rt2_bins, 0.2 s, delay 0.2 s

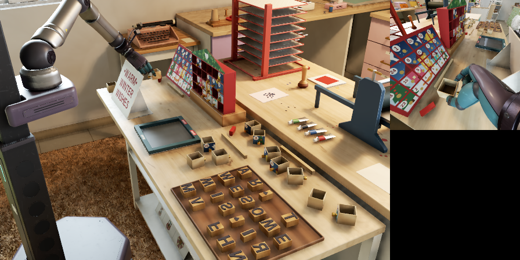R 660 185 81, 55 -12 -82, -21 -98 0, 25, tips 15 18 124, 15 72 126, 7 45 63, -10 42 56, -22 42 51. Base. Camera -401 -1379 788, 57 67 -49, 75 -66 -3

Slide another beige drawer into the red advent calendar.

0 126 100 134 128 128 126 228 128 128 128 128 128 128 128 128 128 128 128 128 128 128 128 128 128 128
